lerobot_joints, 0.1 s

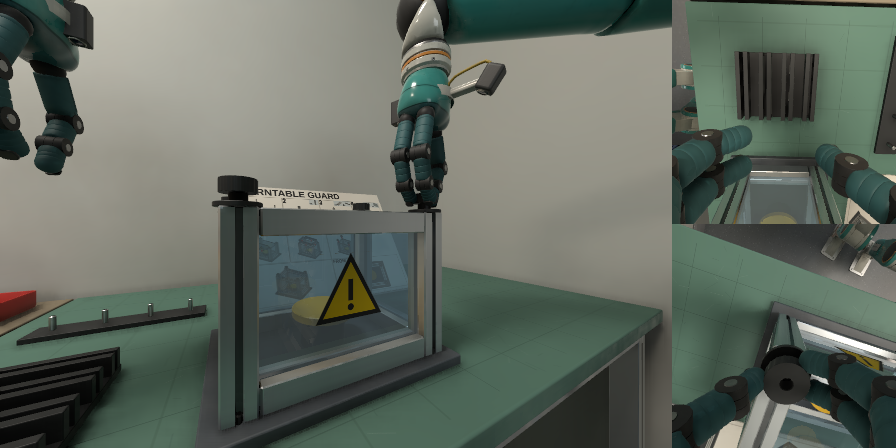R joints 130 81 -83 113 -64 95 120, 429 -223 211, 0 0 -100, -51 86 0, 23, tips 0 -21 145, 12 18 146, -12 21 146. L joints 136 72 -87 105 -61 95 70, 448 172 237, 0 0 -100, 99 13 0, 43, tips 0 31 145, 12 -30 146, -12 -30 146. Torso joints 418. Base. Head -17 0. Camera 187 -27 172, 96 -30 0, -30 -96 0
{"right_j1.pos": 130.0, "right_j2.pos": 81.4, "right_j3.pos": -83.1, "right_j4.pos": 113.1, "right_j5.pos": -64.0, "right_j6.pos": 94.8, "right_j7.pos": 119.7, "right_grip.pos": 18, "right_thumb_x.pos": 0.0, "right_thumb_y.pos": -20.7, "right_thumb_z.pos": 145.0, "right_index_x.pos": 11.5, "right_index_y.pos": 18.4, "right_index_z.pos": 146.2, "right_middle_x.pos": -11.5, "right_middle_y.pos": 20.5, "right_middle_z.pos": 146.2, "left_j1.pos": 136.5, "left_j2.pos": 71.9, "left_j3.pos": -86.9, "left_j4.pos": 105.2, "left_j5.pos": -60.8, "left_j6.pos": 94.5, "left_j7.pos": 70.0, "left_grip.pos": 34, "left_thumb_x.pos": 0.0, "left_thumb_y.pos": 30.6, "left_thumb_z.pos": 145.3, "left_index_x.pos": 11.5, "left_index_y.pos": -29.9, "left_index_z.pos": 146.1, "left_middle_x.pos": -11.5, "left_middle_y.pos": -29.8, "left_middle_z.pos": 146.3, "t1.pos": 418.0, "forward.pos": 0.0, "left.pos": 0.0, "turn_left.pos": 0.0, "pan.pos": -17.2, "tilt.pos": 0.0}

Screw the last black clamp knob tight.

{"right_j1.pos": 130.2, "right_j2.pos": 81.3, "right_j3.pos": -83.7, "right_j4.pos": 113.0, "right_j5.pos": -64.0, "right_j6.pos": 94.6, "right_j7.pos": 121.1, "right_grip.pos": 6, "right_thumb_x.pos": 0.0, "right_thumb_y.pos": -10.3, "right_thumb_z.pos": 141.4, "right_index_x.pos": 11.5, "right_index_y.pos": 12.6, "right_index_z.pos": 144.2, "right_middle_x.pos": -11.5, "right_middle_y.pos": 11.6, "right_middle_z.pos": 143.6, "left_j1.pos": 136.2, "left_j2.pos": 71.9, "left_j3.pos": -87.0, "left_j4.pos": 105.2, "left_j5.pos": -60.9, "left_j6.pos": 94.3, "left_j7.pos": 69.9, "left_grip.pos": 35, "left_thumb_x.pos": 0.0, "left_thumb_y.pos": 31.3, "left_thumb_z.pos": 145.1, "left_index_x.pos": 11.5, "left_index_y.pos": -29.2, "left_index_z.pos": 146.0, "left_middle_x.pos": -11.5, "left_middle_y.pos": -29.1, "left_middle_z.pos": 146.2, "t1.pos": 419.2, "forward.pos": -0.1, "left.pos": 0.0, "turn_left.pos": 0.0, "pan.pos": -17.0, "tilt.pos": 0.0}
